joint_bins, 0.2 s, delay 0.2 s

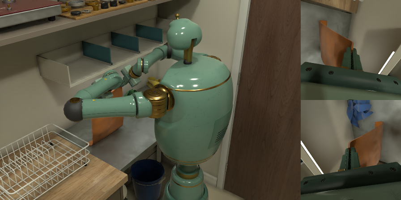R joints 95 17 -89 119 89 -121 48, 461 -12 1189, 71 3 -70, -70 -2 -71, 3. L joints 96 56 -90 137 79 -98 21, 462 195 1190, 71 -4 -70, 70 -4 71, 3. Torso joints 440. Base. Camera -610 1098 1919, 54 -69 -48, -79 -61 -1

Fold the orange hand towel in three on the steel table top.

126 129 121 130 99 126 131 2 118 129 127 131 89 130 134 3 128 128 128 128
